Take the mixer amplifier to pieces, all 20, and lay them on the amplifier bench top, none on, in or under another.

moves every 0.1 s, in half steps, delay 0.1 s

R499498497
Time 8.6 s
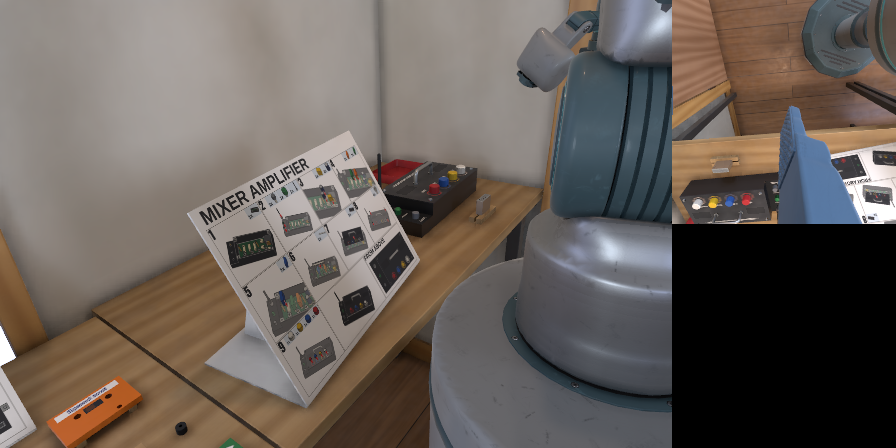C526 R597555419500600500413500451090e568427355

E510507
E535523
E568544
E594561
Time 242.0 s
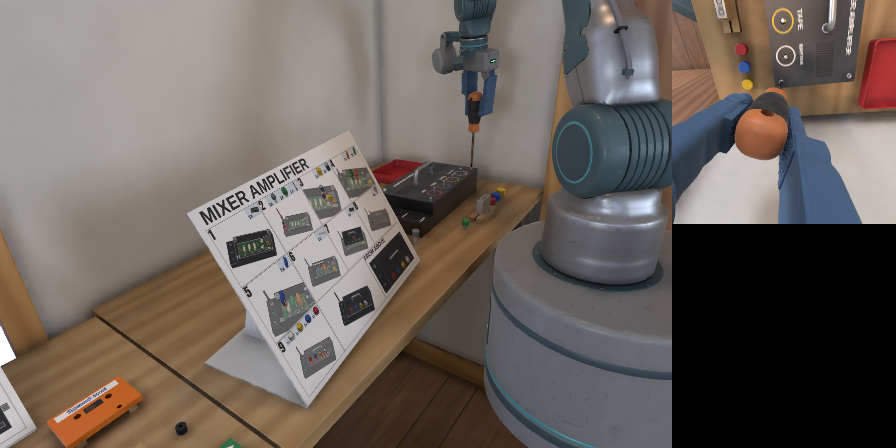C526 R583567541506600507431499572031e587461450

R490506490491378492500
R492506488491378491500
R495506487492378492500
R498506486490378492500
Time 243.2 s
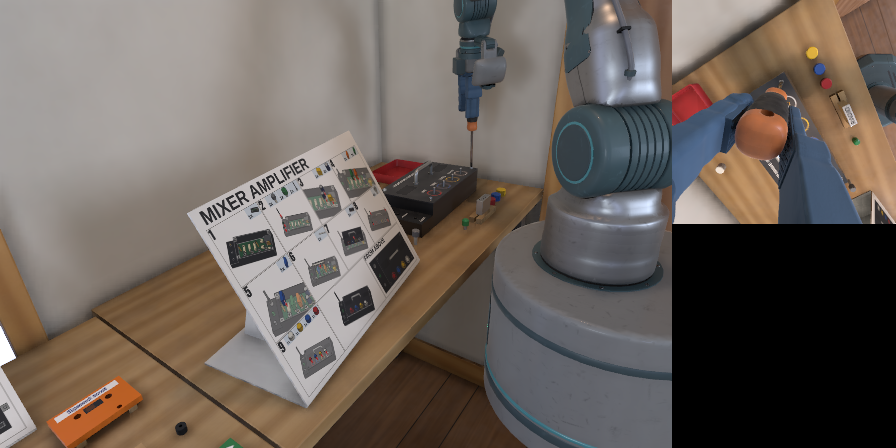C526 R582567536505600507532505405031e588459447

R512502497493378490500
R511502499493378489500
R508500501494386489500
R506492499496428493500
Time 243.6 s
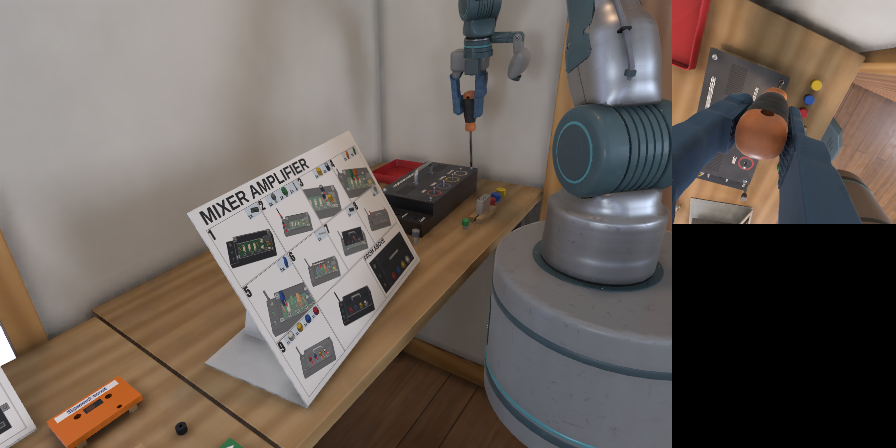C526 R584567536505600506594498465031e588459447

R503484497499482498500
R499482494504544501500
R495490493507594505500
R491496492507616508500
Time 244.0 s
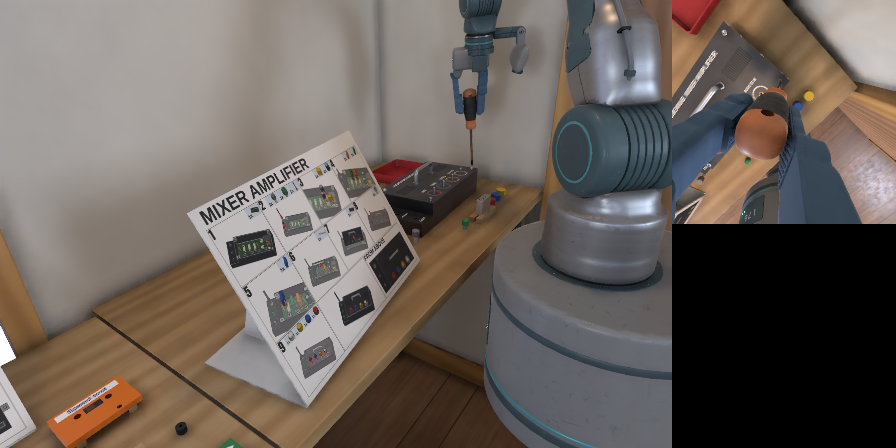C526 R584565536506600507592497462031e588459446

R491498496505618509500
R490498498505618509500
R490498500506620509500
R490496502508620508500
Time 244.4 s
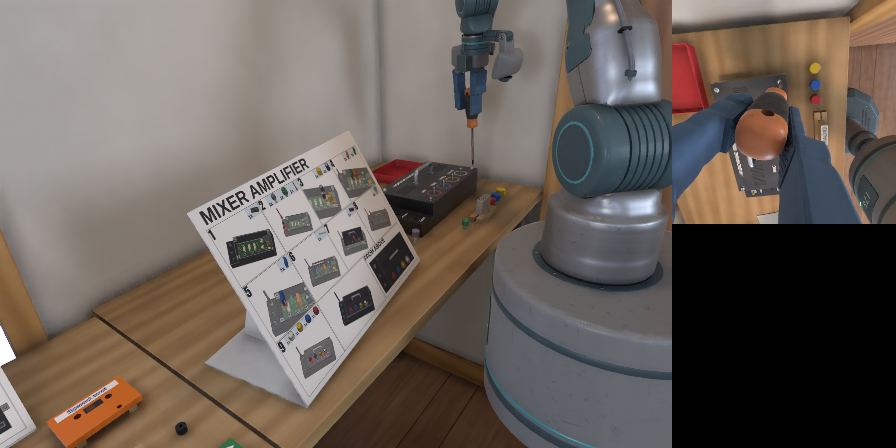C526 R582565536506600506529504404031e587459446

R493496503507620507500
R494496504509618510500
R495496505509618510500
R497496506507620510500
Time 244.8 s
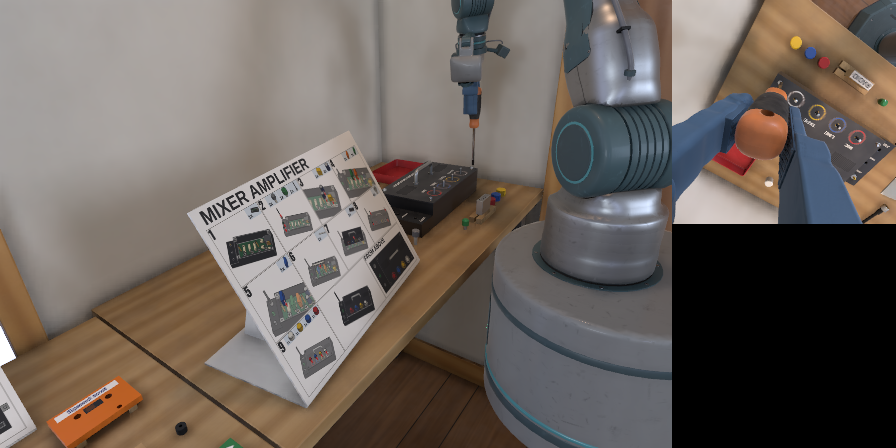C526 R581565537505600507443509418031e587459447

R499496508507620508500
R503496507507620507500
R504494506508618508500
R508494503508618510500
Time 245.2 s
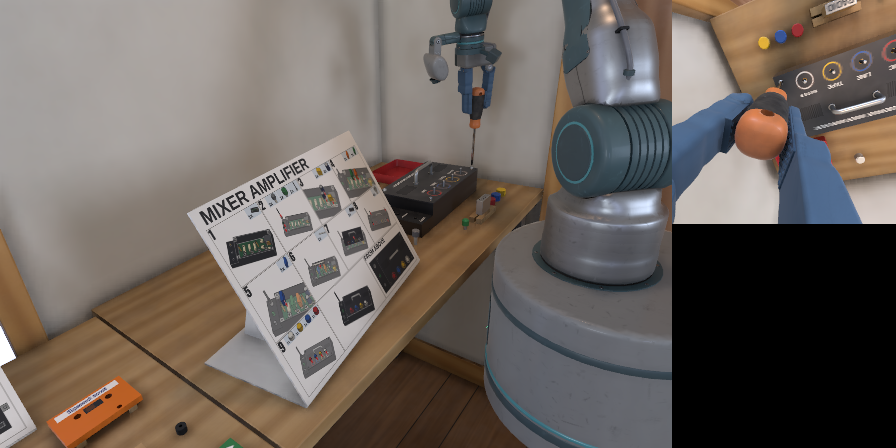C526 R581565539506600507400506494031e587460449

R510496504508620510500
R513496501506620509500
R511496499506620508500
R510496496507620508500
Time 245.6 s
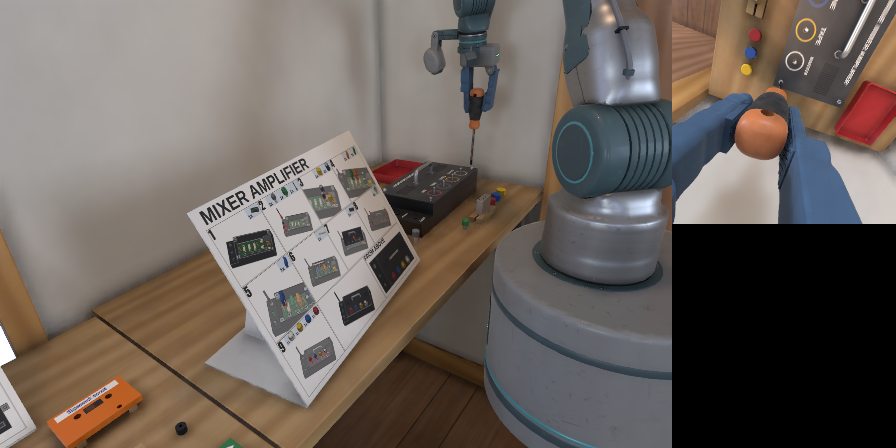C526 R583564540505600507432499574031e588461449

R509496494507612507500
R506496496505570504500
R503496496502526500500
hold
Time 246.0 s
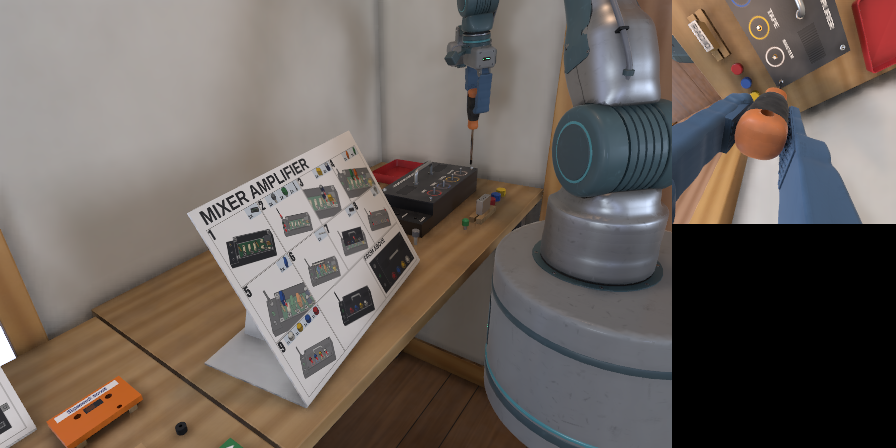C526 R584564540505600507491493599031e588460449

hold
R503500492502550504500
R505504488505592506500
R506510492504570504500
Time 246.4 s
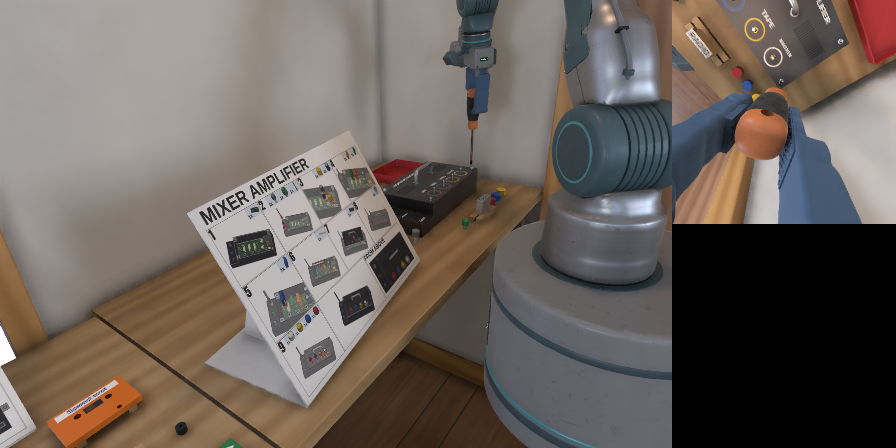C526 R585565539505600506516493598031e588460449

R501512496500516500500
R498508501497454497500
R496504501493404494500
R494504501492382494500
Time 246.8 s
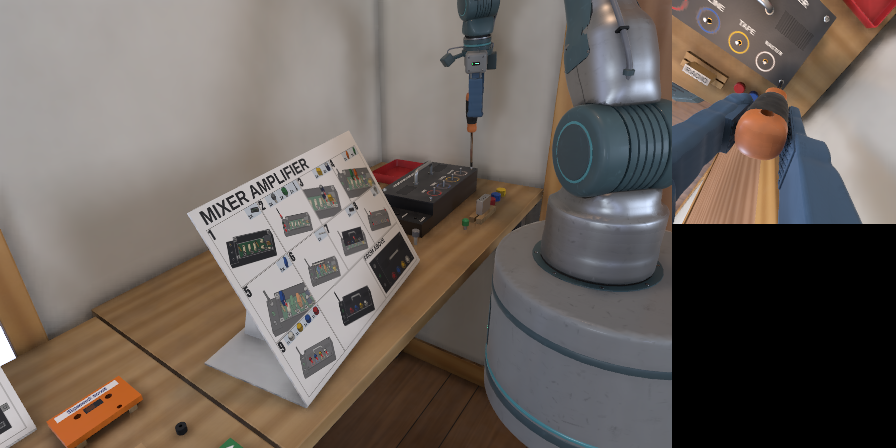C526 R585566540506600507513492599031e588461449

R492504500492378492500
R490504498491378492500
R490504498491378491500
R492504494492378491500
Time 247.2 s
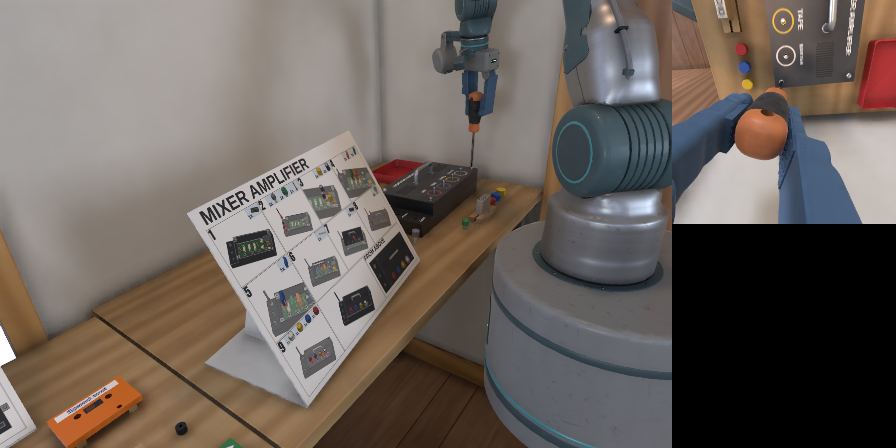C526 R583566540506600508430499572031e587461450

R492504491491378492500
R495506489491378491500
R495506489492378492500
R498504488490378490500
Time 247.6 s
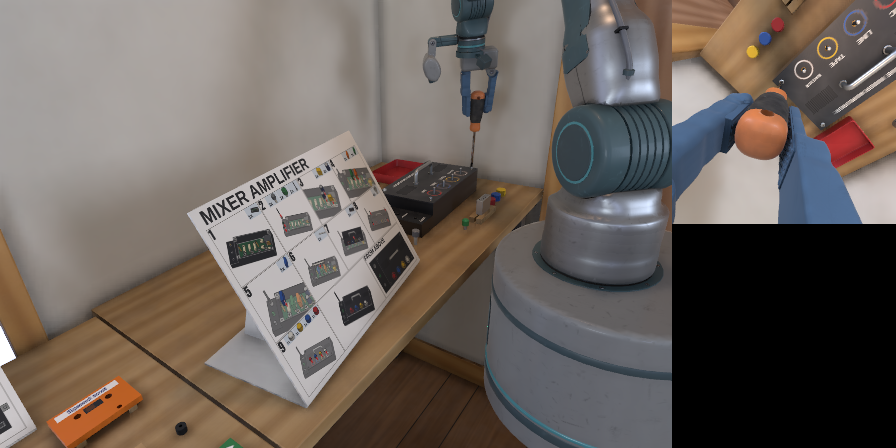C526 R581567540505600508401506490031e587461449

R499504487492378490500
R500504487492380489500
R504504485492380491500
R505504488492378491500
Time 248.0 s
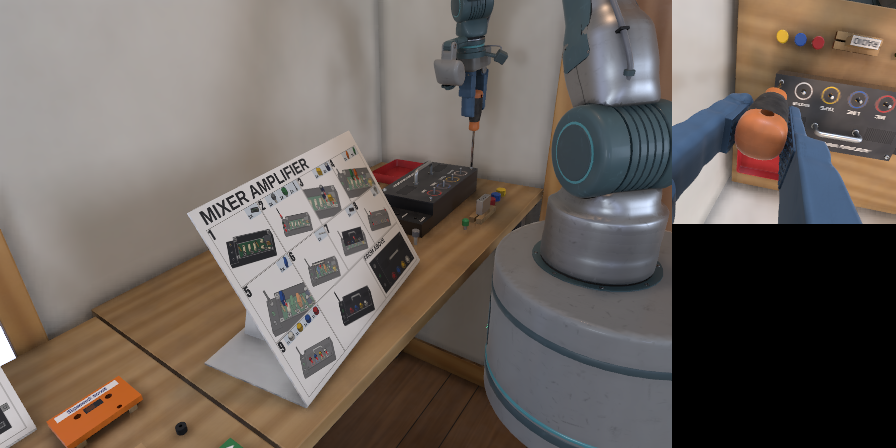C526 R580567538505600507445509417031e587460448

R507502487493378490500
R508502490493378489500
R508502490492378490500
R510502492492378490500
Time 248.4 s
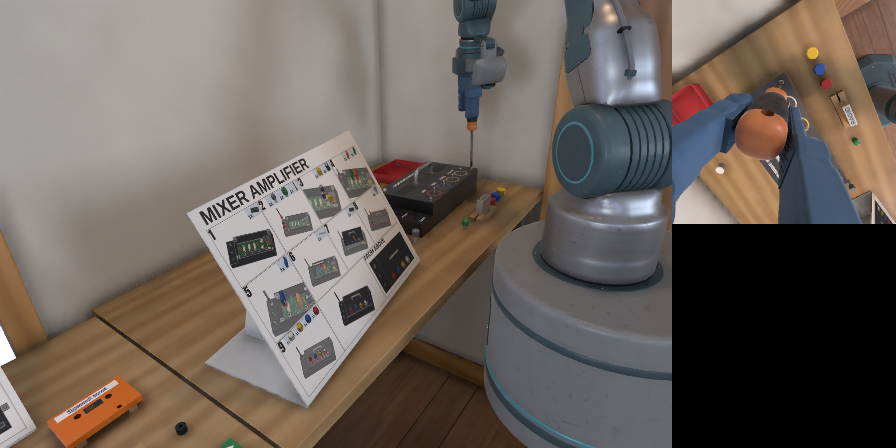C526 R582567536505600507532505405031e587459447

R511502494493378490500
R512502497492378491500
R510500500494386492500
R506498499496428496500
